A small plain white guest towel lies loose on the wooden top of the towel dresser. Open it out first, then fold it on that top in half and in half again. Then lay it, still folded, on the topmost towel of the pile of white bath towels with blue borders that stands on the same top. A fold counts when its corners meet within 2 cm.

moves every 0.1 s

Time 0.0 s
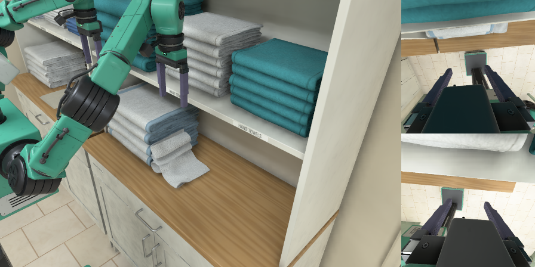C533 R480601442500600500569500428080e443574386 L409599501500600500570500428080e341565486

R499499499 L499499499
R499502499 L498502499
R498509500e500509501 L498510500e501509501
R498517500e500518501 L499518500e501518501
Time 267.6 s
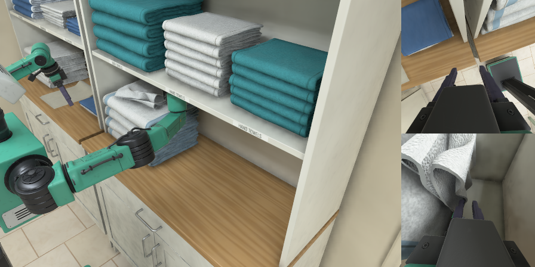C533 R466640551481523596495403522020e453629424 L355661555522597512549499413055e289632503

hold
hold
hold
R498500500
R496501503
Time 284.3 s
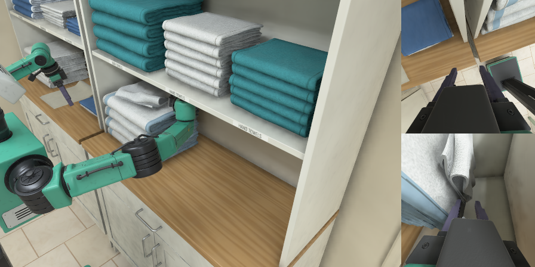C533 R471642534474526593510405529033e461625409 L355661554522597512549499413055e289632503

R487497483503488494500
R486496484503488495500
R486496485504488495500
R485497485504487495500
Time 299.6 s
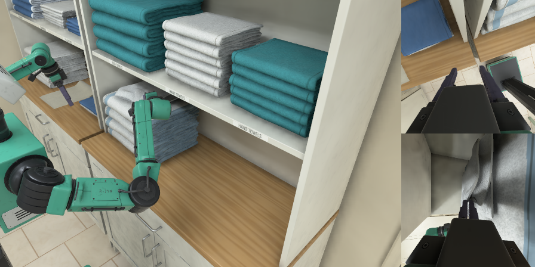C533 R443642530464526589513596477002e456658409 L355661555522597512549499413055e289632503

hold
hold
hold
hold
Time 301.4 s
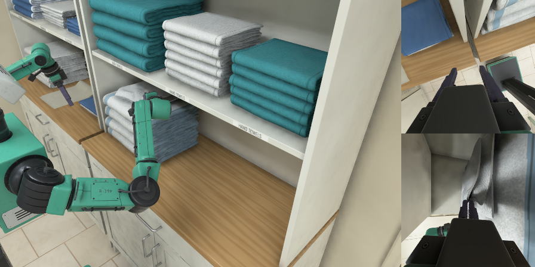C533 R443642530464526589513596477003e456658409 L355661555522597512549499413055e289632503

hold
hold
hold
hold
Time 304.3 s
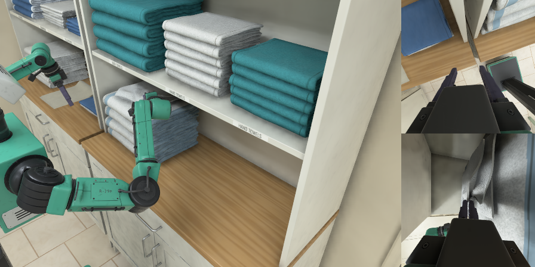C533 R443642530464526589513596477003e456658409 L355661555522597512549499413055e289632503

hold
hold
hold
hold
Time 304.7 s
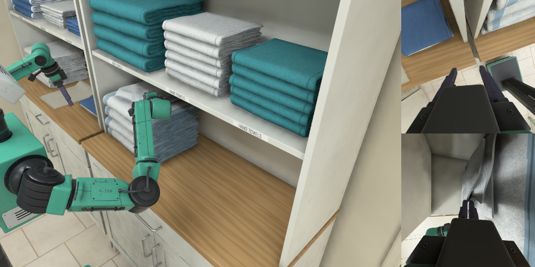C533 R443641530464526589513596477002e456658409 L355661555522597512549499413055e289632503

hold
hold
hold
hold
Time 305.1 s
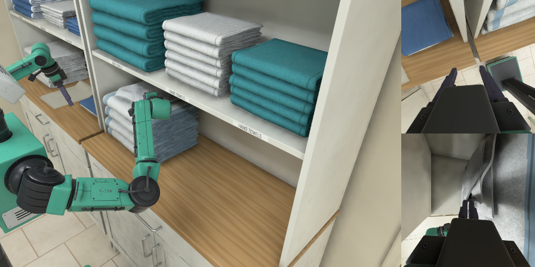C533 R443642530464526589513596477003e456658409 L355661555522597512549499413055e289632503

hold
hold
hold
hold
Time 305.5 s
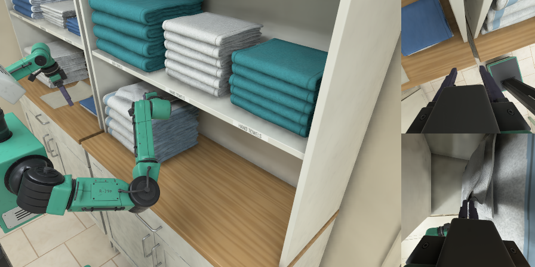C533 R443642530464526589513596477003e456658409 L355661555522597512549499413055e289632503

hold
hold
hold
hold
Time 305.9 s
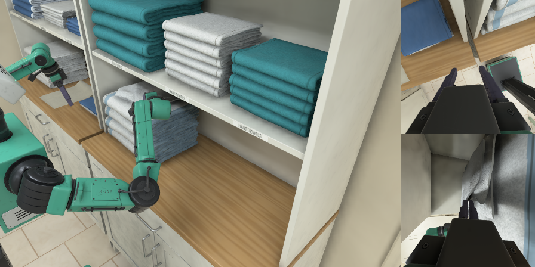C533 R443642530464526589513596477003e456658409 L355661555522597512549499413055e289632503

R504499492501500500500
R509498484502499499500
R511498480502499498500
R511497481502499498500
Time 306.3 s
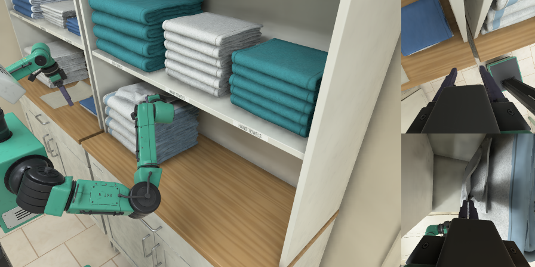C533 R446641524464525590515597479002e457659404 L355661554522597511549499413055e289632503

R510497481502499499500
R510498480501498499500
R511499479500499498500
R512499478500500498500
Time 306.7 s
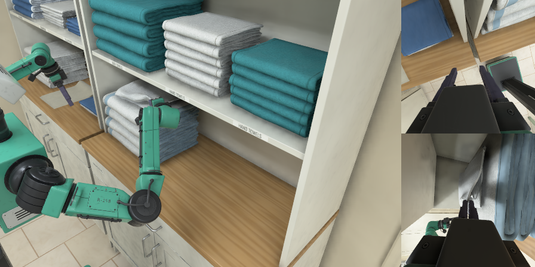C533 R451641516463524590518597481003e459659397 L355661555522597511549499413055e289632503

R512499477499501498500
R512499476498501497500
R512500476498500497500e503495480
R513500475498500497500e503493480
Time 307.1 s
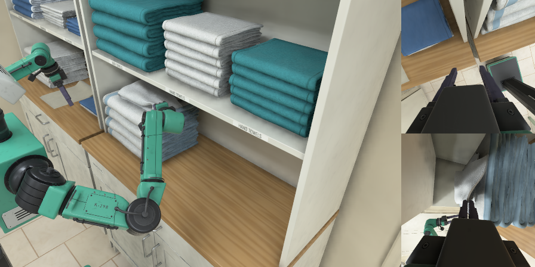C533 R457641506466528590521595479003e460658389 L355661554522597511549499413055e289632503

R513500475498501497500
R513501475498501497500
R513501475497501497500
R514501475497501497500
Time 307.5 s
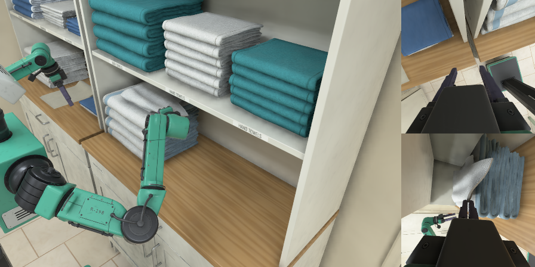C533 R463641496469532589525594475003e460656380 L355661554522597511549499413055e289632503

R514502475496501496500
R514503475495501495500
R515505475494501494500
R516507476494501493500
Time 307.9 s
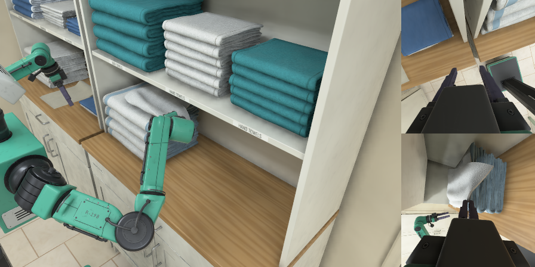C533 R469643486473540587531590468003e460653372 L355661554522597512549499413055e289632503

R517508476493501492500
R517509475492501492500
R517509474492501492500
R517509474492500492500
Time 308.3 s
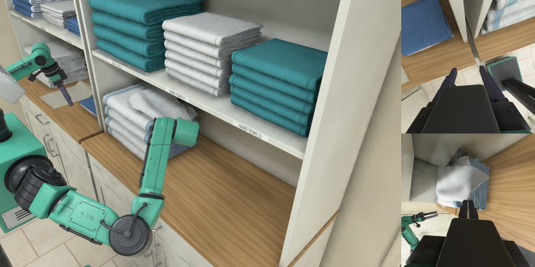C533 R477647475480552583540582459003e459649366 L355661554522597512549499413055e289632503

R517509475492500492500
R516508477493501493500
R510504485496501495500
hold
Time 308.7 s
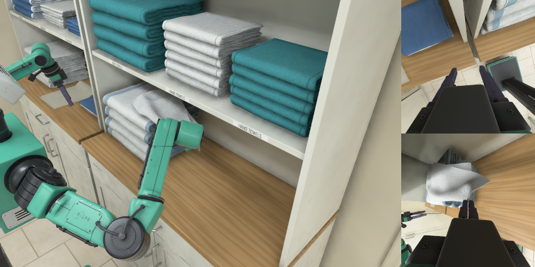C533 R482650468485560579547575452003e458646362 L355661554522597512549499413055e289632503

R500500499
hold
hold
hold
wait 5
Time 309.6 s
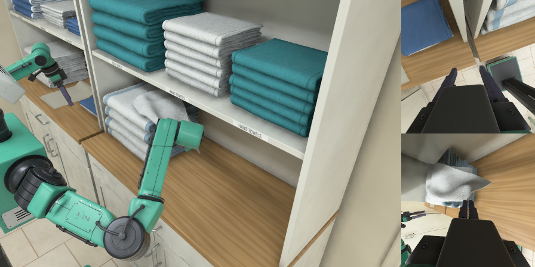C533 R482650468485560579547574452003e458646362 L355661554522597512549499413055e289632503

R506502487496500497500
R513505475492499495500
R516506469490499493500
R516506469490499493500
